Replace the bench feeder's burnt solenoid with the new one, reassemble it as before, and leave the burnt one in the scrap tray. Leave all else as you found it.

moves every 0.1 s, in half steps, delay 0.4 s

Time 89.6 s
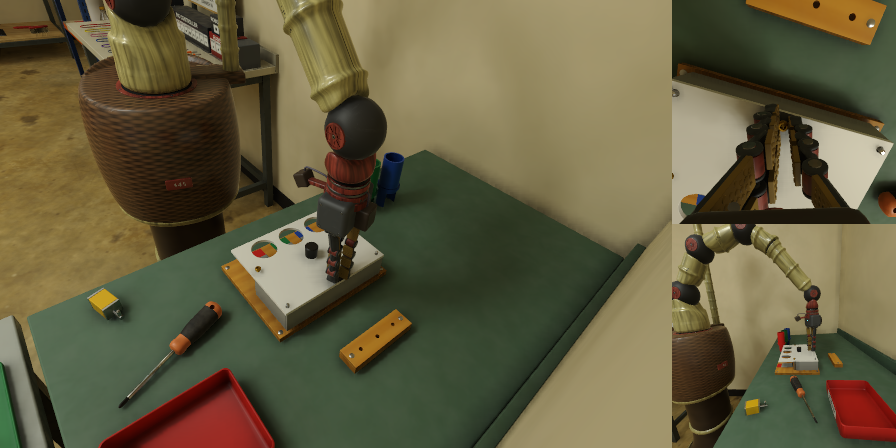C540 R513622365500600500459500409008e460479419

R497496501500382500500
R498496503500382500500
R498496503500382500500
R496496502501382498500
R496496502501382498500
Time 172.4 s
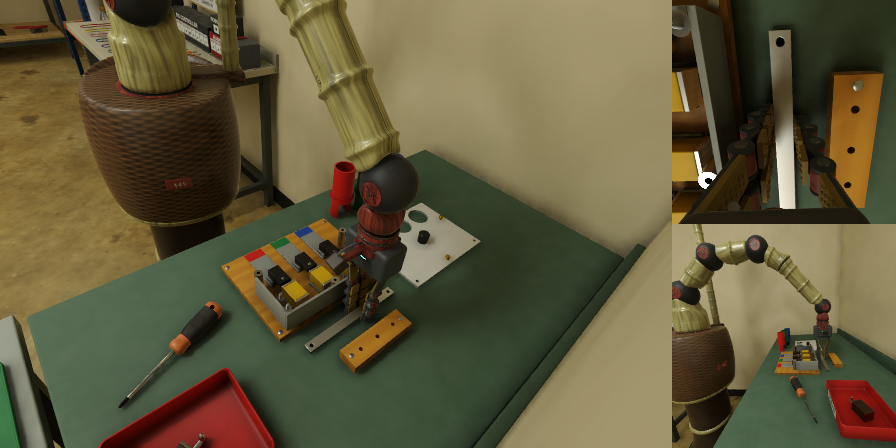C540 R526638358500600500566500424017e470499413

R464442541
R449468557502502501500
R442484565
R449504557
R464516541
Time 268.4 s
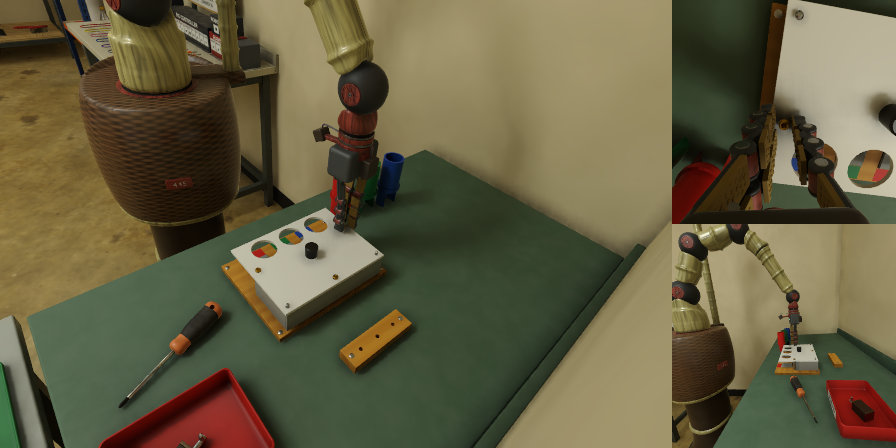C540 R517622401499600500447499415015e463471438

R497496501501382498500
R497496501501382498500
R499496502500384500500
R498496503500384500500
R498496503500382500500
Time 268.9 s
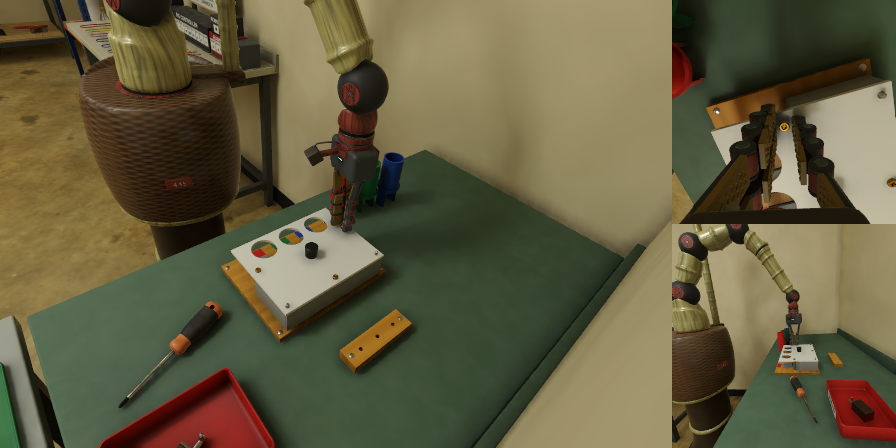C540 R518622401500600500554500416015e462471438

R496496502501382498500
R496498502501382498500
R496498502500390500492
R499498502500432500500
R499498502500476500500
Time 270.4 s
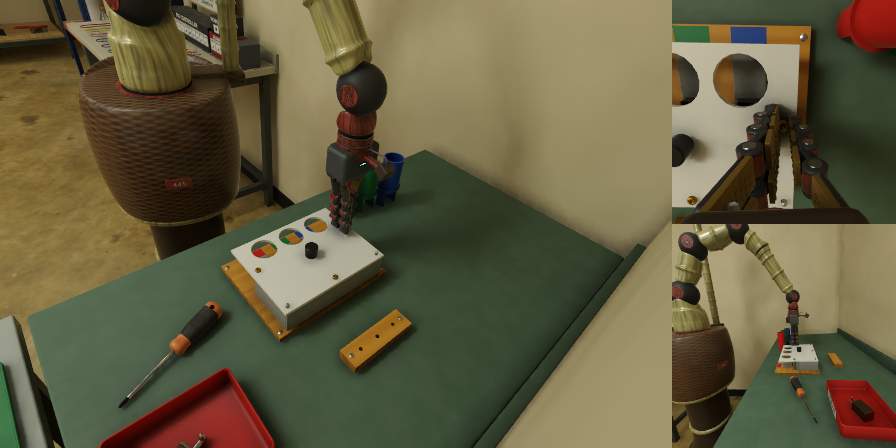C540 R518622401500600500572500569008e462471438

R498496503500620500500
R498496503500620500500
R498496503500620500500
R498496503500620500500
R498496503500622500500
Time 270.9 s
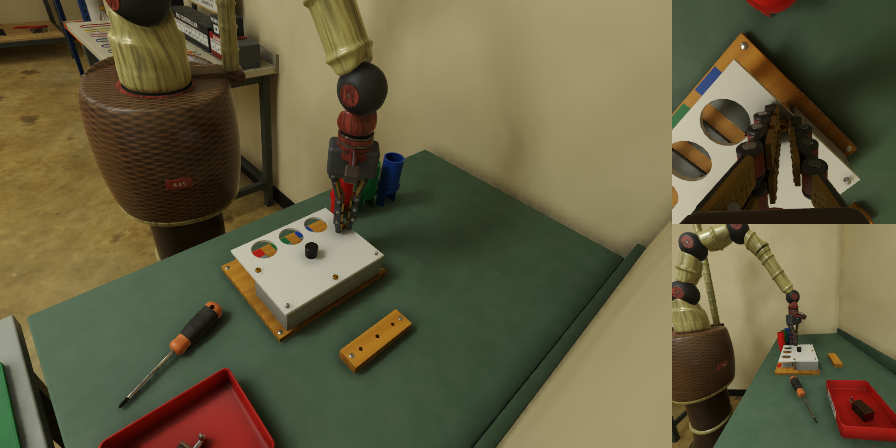C540 R518622400500600500599500485007e463471438

R498496503500622500500
R497496505500620500500
R497496505500620500500
R497496505500620500500
R497496505500620500500
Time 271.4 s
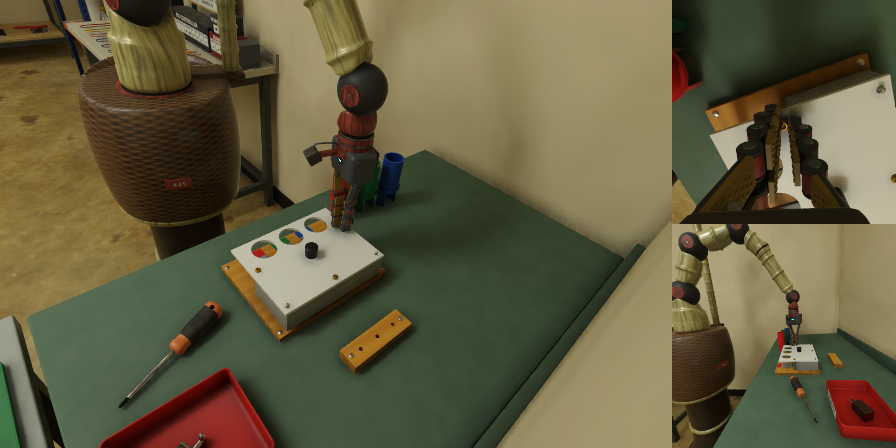C540 R518622400500600499529499404007e463471438

R497496505500620500500
R497496505500620500500
R497496505500620500500
R497496505498620499500
R497496505498620499500
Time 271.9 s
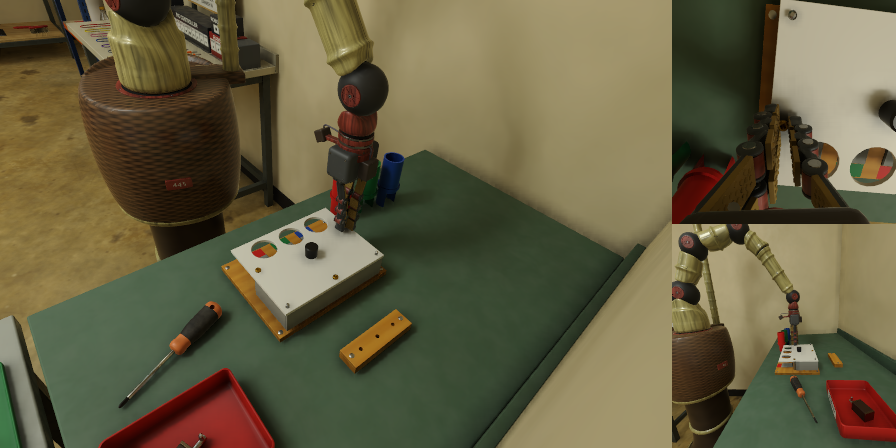C540 R517622400499600499426499432007e463471438

R497496505501620498500
R498496506501620498500
R498496506500620500500
R498496506500620500500
R498496506500620500500
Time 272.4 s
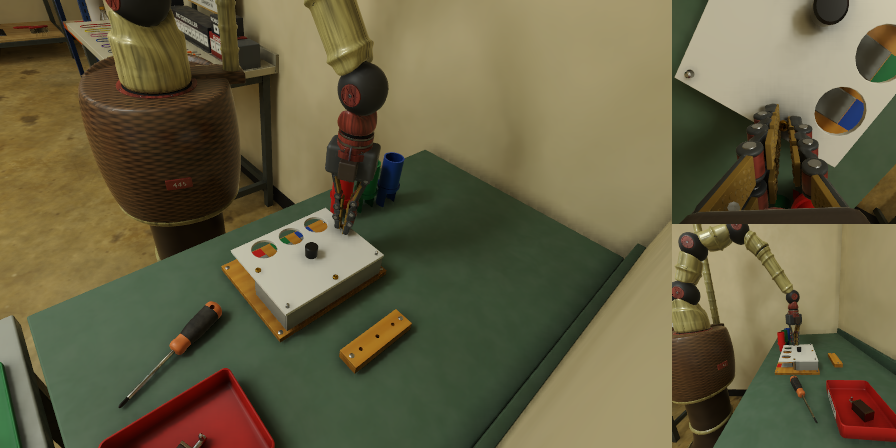C540 R517622401499600500407499537007e463471438

R498496506500622500500
R500496504500612500507
R498496506501570498500
R497494505501516498500
R497494505500454500500
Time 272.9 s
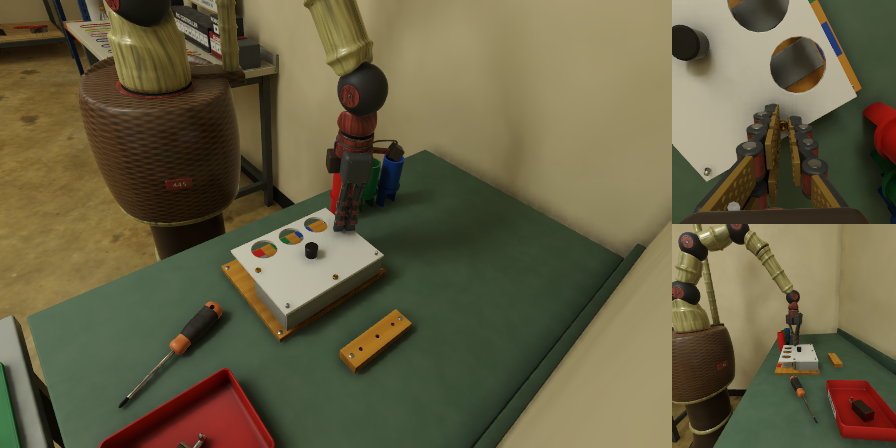C540 R517622401499600500493500600007e463472438

R496496502500408500500
R497496501501388498500
R497496498503382499500
R498494499500382500500
R497496501500382500500
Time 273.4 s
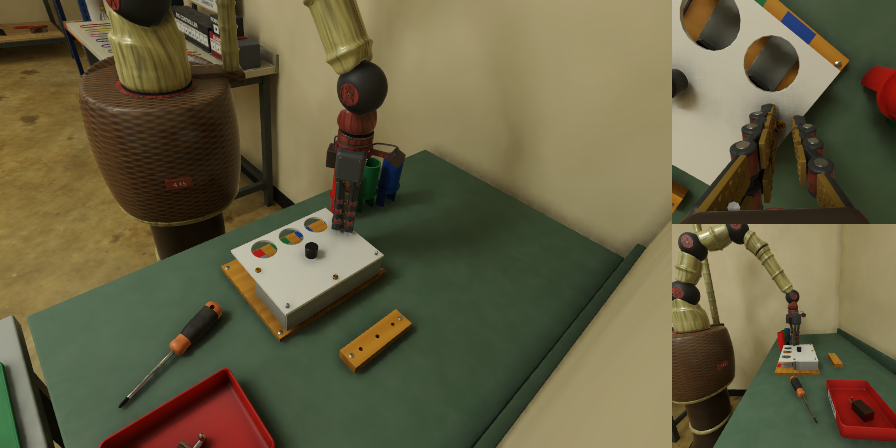C540 R517622401500600500509500600015e462471438

R496496502500382500500
R496496500500382500500
R497496498500382500500
R498496499502382501500
R497496501502382501500
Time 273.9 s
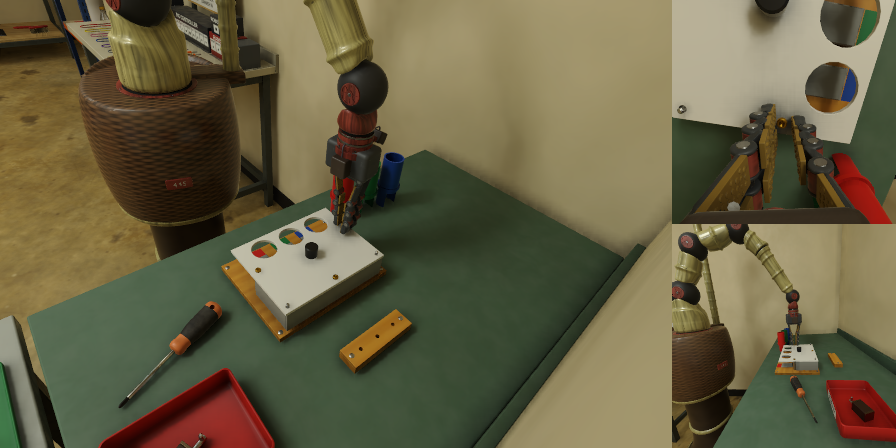C540 R517622401499600500415499552014e462471438

R497496501501384498500
R497496501501384498500
R498496499500382500500
R500498500500382500500
R499498502500382500500
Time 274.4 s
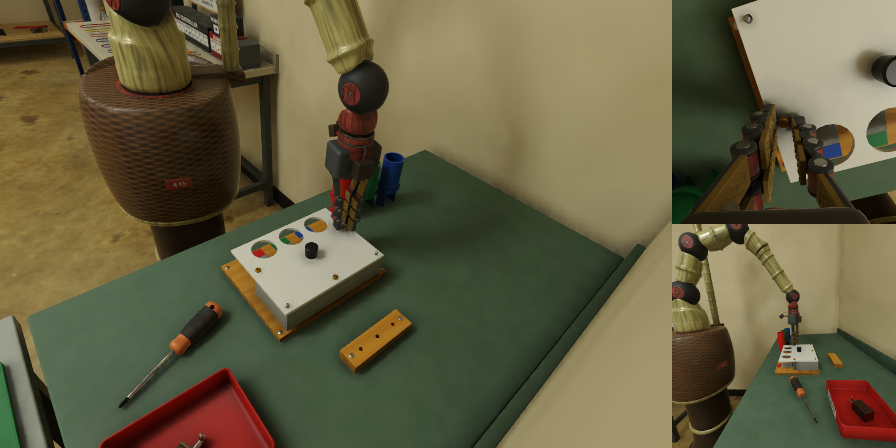C540 R517622401499600500416499446014e463471438

R499496502500382500500
R499494502500382500500
R499496502501382498500
R499496502501382498500
R497496501500384500500
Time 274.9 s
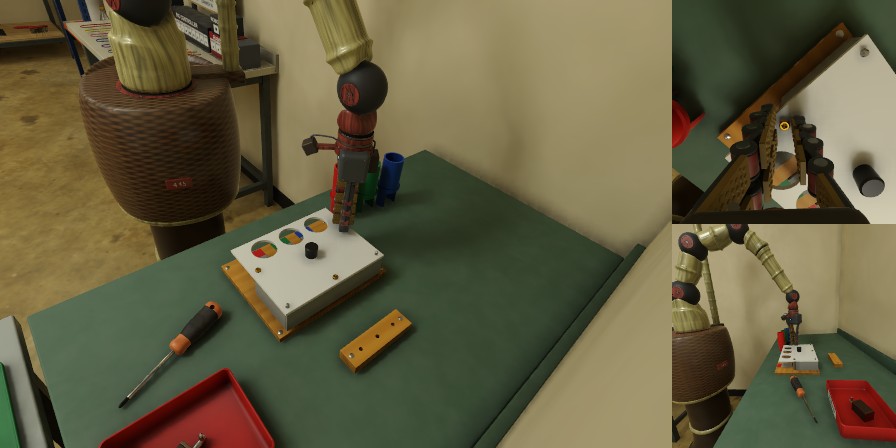C540 R517622401500600499512499401014e462471438

R498496503500384500500
R498498503500382500500
R496498502500382500500
R496498502500382500500
R496498502501390498493
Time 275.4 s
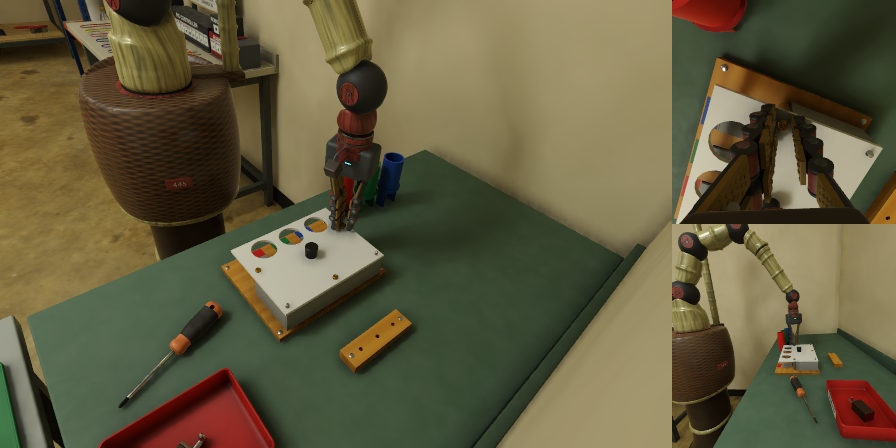C540 R518622401500600500594500467014e462471438

R497498501501432498500
R497498501500476500500
hold
hold
hold
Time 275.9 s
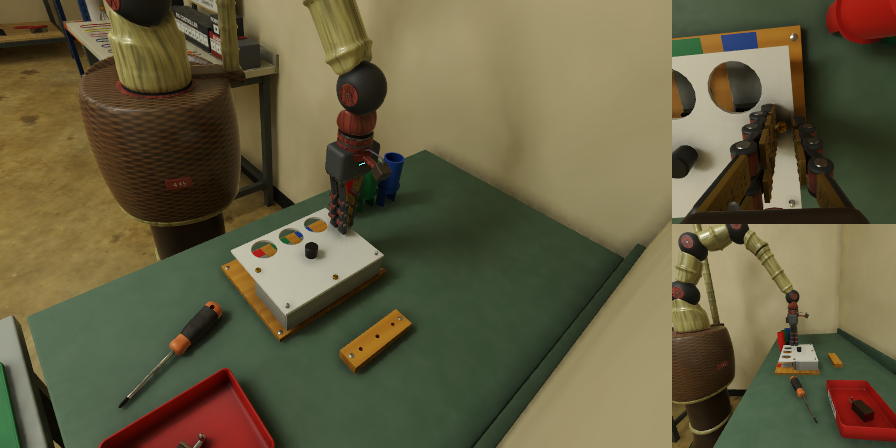C540 R518622401500600500576499565014e462471438

hold
R500496504501500498497
hold
hold
R501496503500550500500
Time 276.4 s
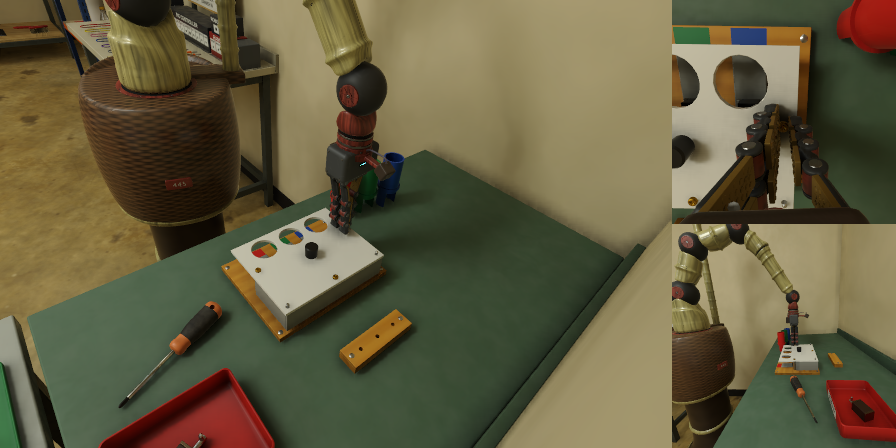C540 R517622401500600500572500569008e463471438

R501496503500600500500
R499496502500618500500
R499496502500620500500
R496496502500620500500
R496496502498620499500
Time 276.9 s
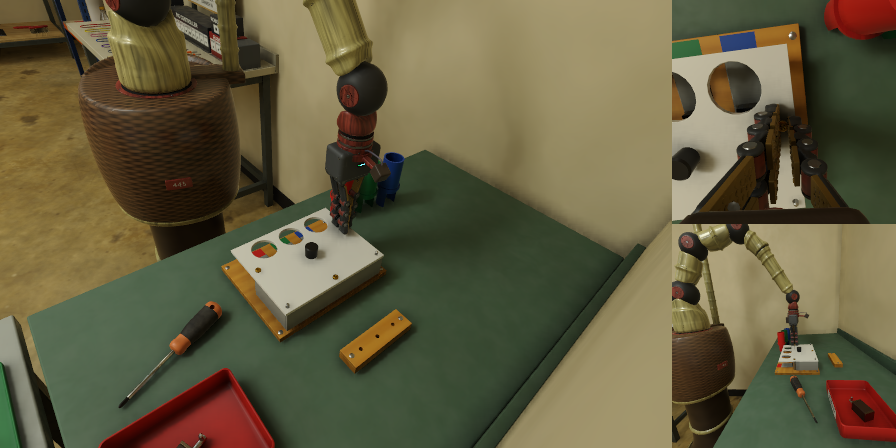C540 R518622401500600500587500549006e463471438

R496498502498620499500
R496498502500620500500
R495498504501622498500
R495498504501622498500
R495498504500620500500
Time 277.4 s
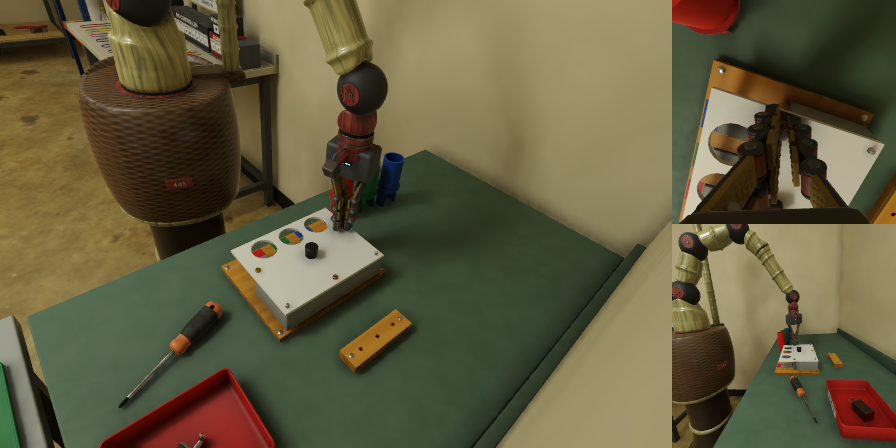C540 R518622400500600499582499443006e463471438

R495498504500620500500
R496498507500620500500
R496498507500620500500
R496498507500620500500
R496498507501620498500
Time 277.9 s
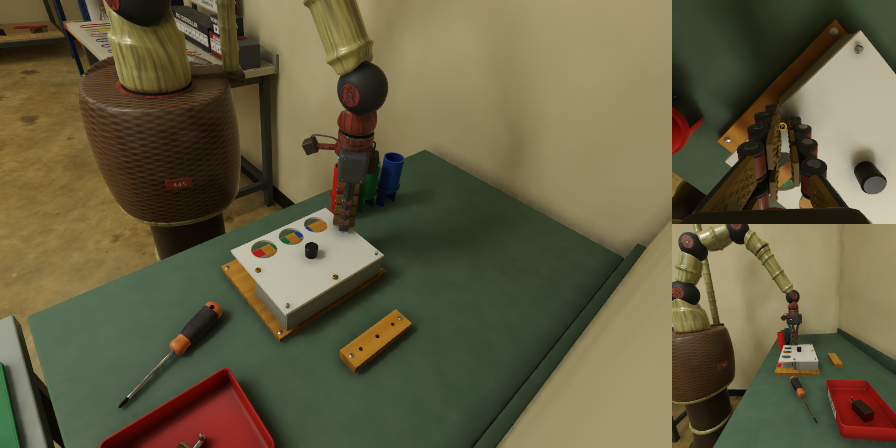C540 R517622400500600499485499401006e463471438

R496498507500620500500
R497498508500620500500
R498498506500620500500
R498498506500620500500
R498498506500620500500
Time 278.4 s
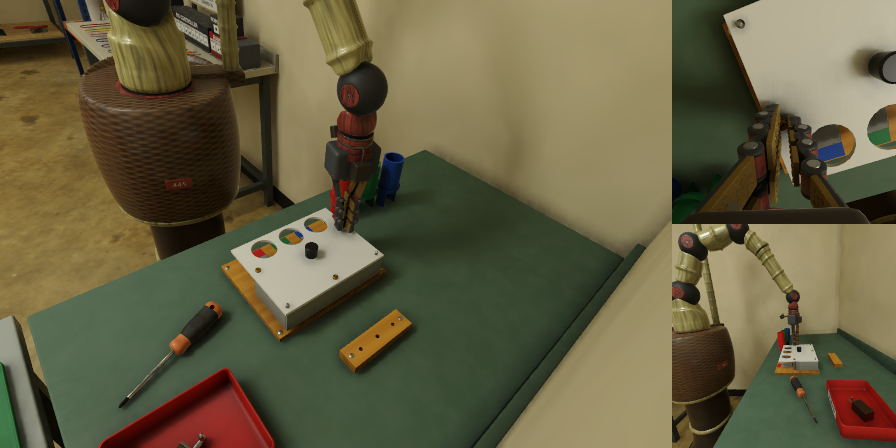C540 R517622400500600500404499471006e463471438

R498498506500620500500
R500498504500620500500
R500498504500620500500
R500498504500620500500
R500498504500612500509
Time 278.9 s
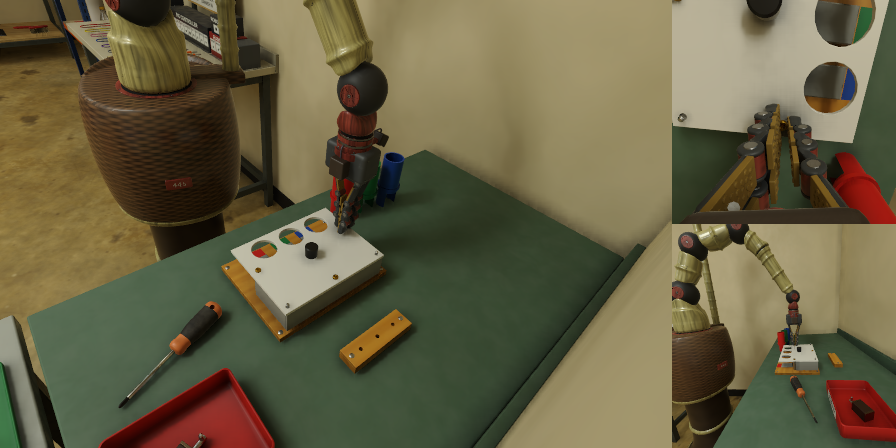C540 R517622401499600500432499573006e463472438

R500498504500570500500
R498498503500518500500
R498496503501456498500
R498496503501406498500
R497496501500386500500
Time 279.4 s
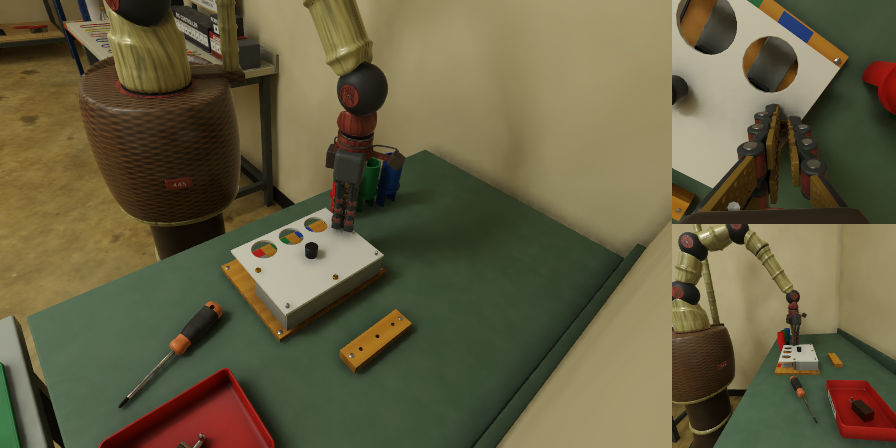C540 R517622401500600501530499596006e463472438

R496496500500382500500
R496494500501382498500
R494494501501382498500
R496496502500382500500
R497496501500382500500
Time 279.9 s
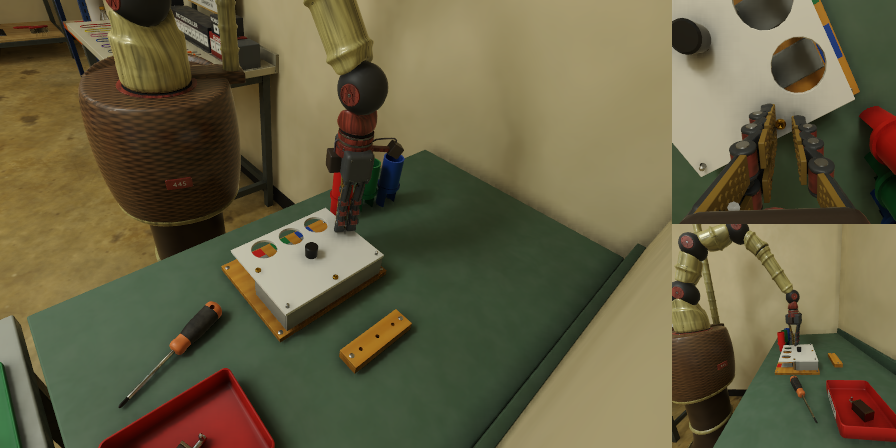C540 R517622401499600500465500594015e463471438

R498496499502382501500
R498496499500384500500
R498498499500384500500
R497496501500382500500
R497496501500382500500
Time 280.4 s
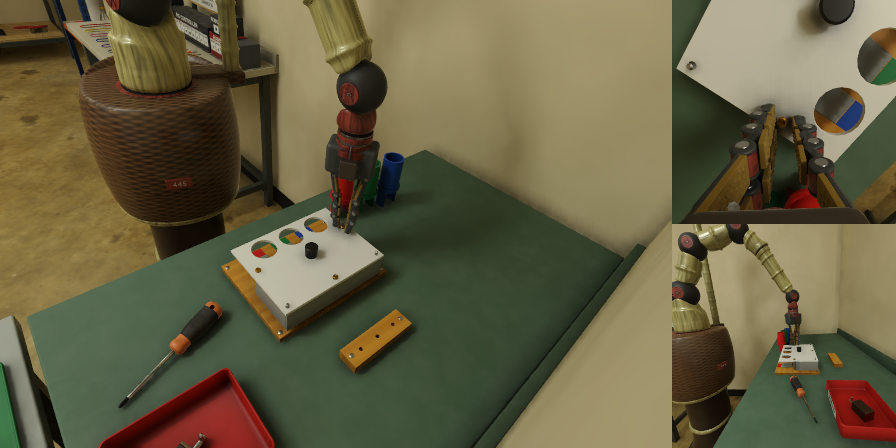C540 R517622401500600500400500510015e462471438

R497496501500382500500
R499496502500382500500
R500496500501382498500
R500496500502382501500
R497496501500382500500
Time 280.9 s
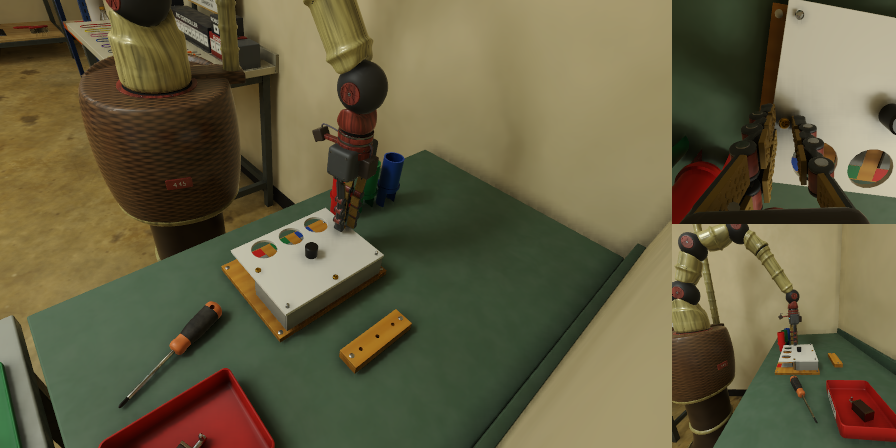C540 R517622401500600499447499415015e462471438

R499496502501382498500
R496496502500384500500
R498496503500384500500
R498498503500382500500
R499498502501382498500
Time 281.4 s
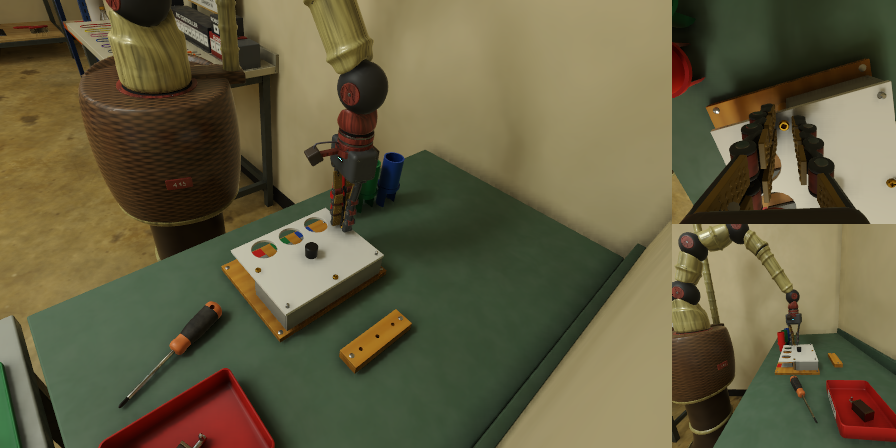C540 R518622401500600500554500416015e462471438

R499496502501382498500
R497496501500382500500
R496498502500390500492
R496500502500432500500
R497500501500476500500
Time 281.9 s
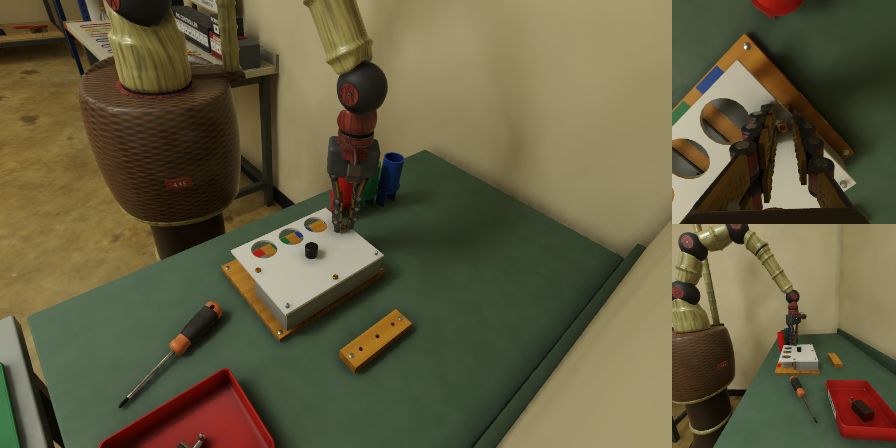C540 R518622401501600500599499511015e462471438

hold
hold
hold
hold
hold
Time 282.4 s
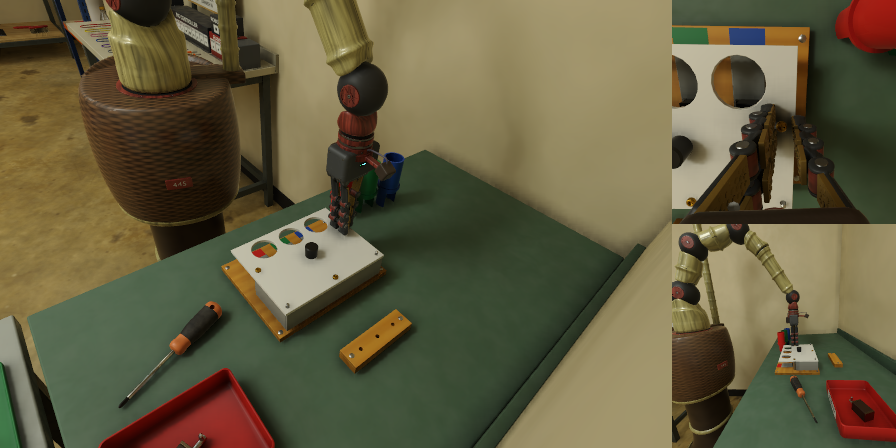C540 R518623401500600500572500569015e463472438

hold
R498496503501550498500
R498496503501598498500
R498496503500616500500
R498496503500620500500
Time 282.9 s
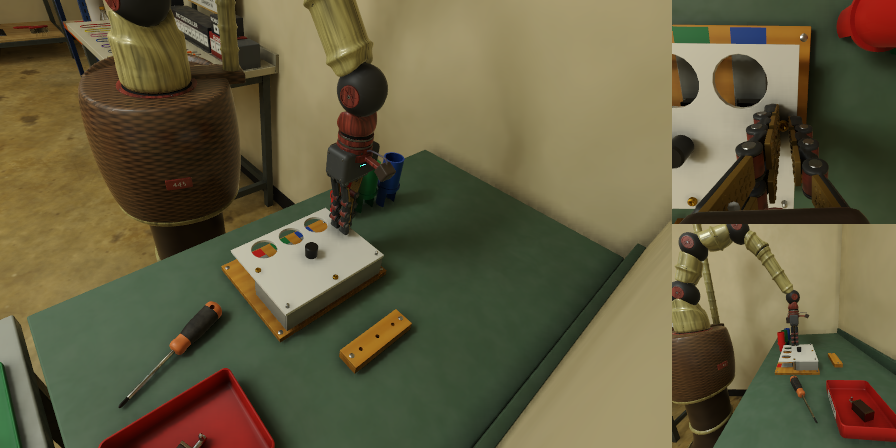C540 R518623401500600500573500569008e463472438

R498496503500620500500
R498496503500620500500
R498496503500620500500
R498496503500620500500
R498496503500620500500
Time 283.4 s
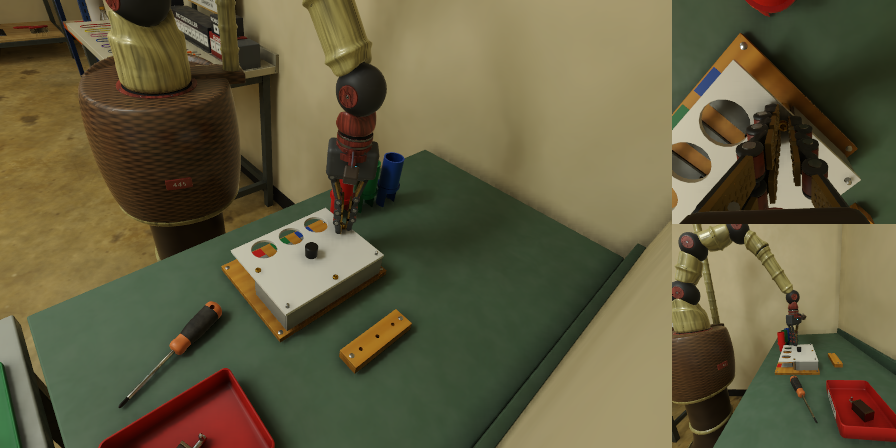C540 R518623400501600500599499484007e463471438

R498496503500618500500
R497496505500618500500
R497496505501620498500
R497496505501620498500
R497496505500620500500
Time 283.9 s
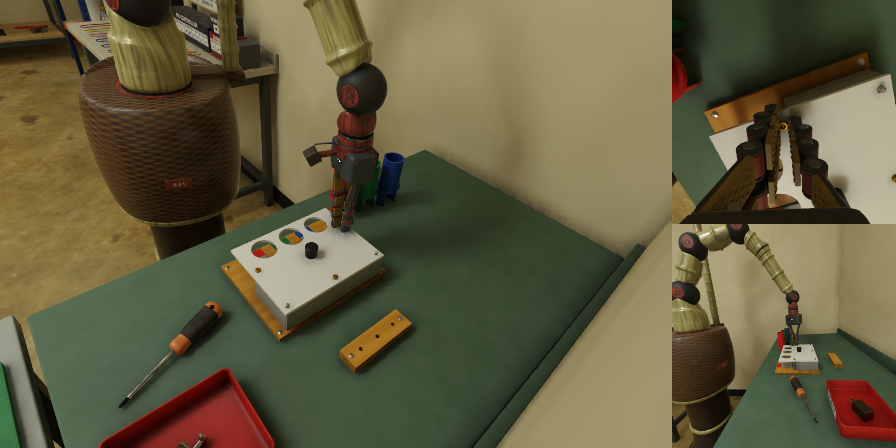C540 R517623400500600499528499404007e463471438

R497496505500620500500
R497496505501620498500
R497496505501620498500
R497496505500620500500
R497496505500620500500
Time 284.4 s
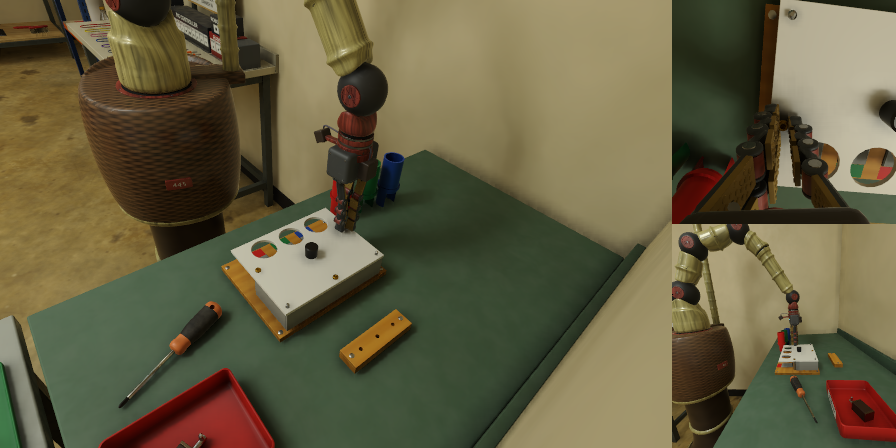C540 R517623400499600499426499432007e463472438

R497496505501620498500
R498496506501620498500
R498496506500618500500
R498496506500618500500
R498496506500620500500
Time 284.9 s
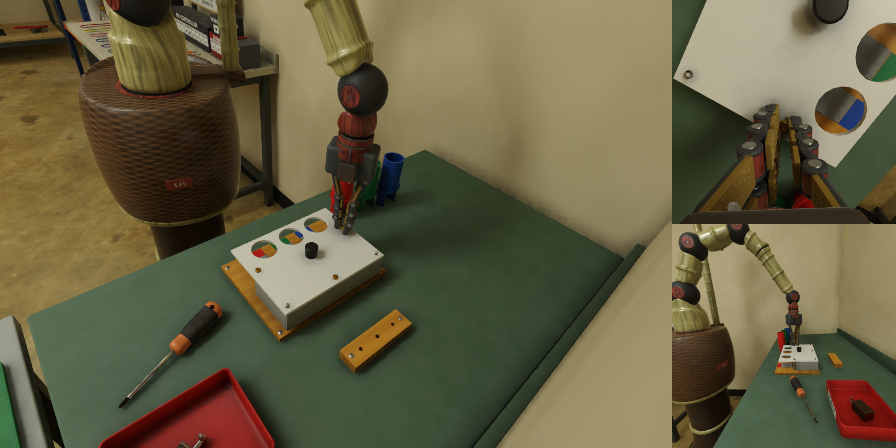C540 R517623401499600500407499537007e463472438

R498496506500620500500
R498496506500612500507
R497496505501570498500
R497496505503516499500
R497494505502454501500
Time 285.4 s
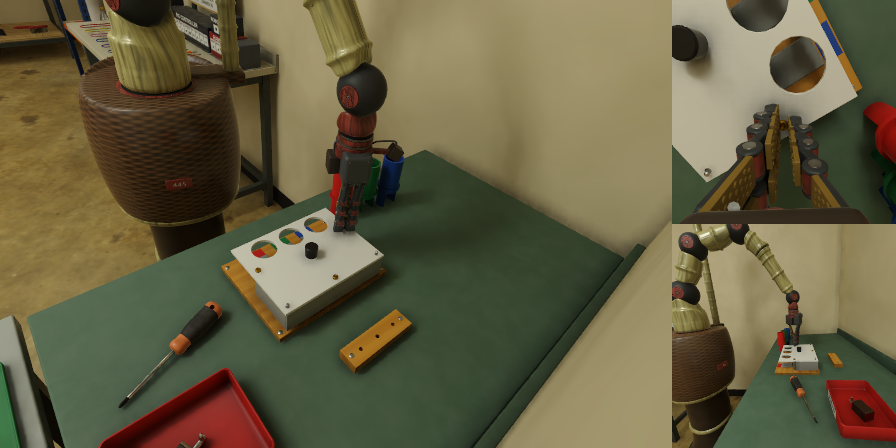C540 R517623401500600500493500600007e463472438

R497492505502406501500
R496492502501386498500
R497494498501382498500
R498492499500382500500
R497494501500382500500
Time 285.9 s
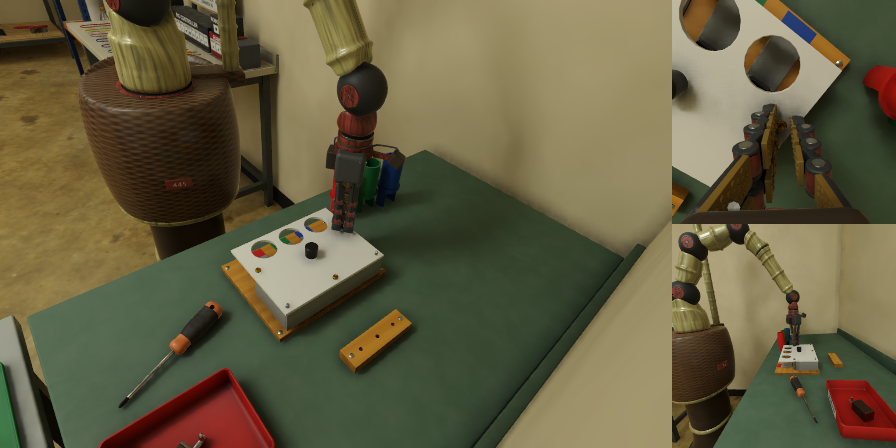C540 R517622401500600500509500600014e463471438

R497498501500382500500
R496498500502382501500
R497496501502382501500
R498496499501384498500
R497496501501384498500
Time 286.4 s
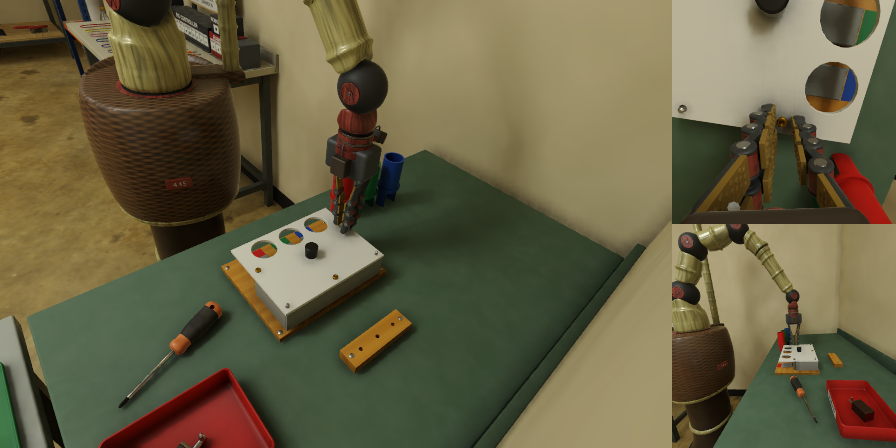C540 R517622401500600500414500552015e462471438

R497496501500382500500
R498496499500382500500
R498496499500382500500
R497496501500382500500
R499496502500382500500
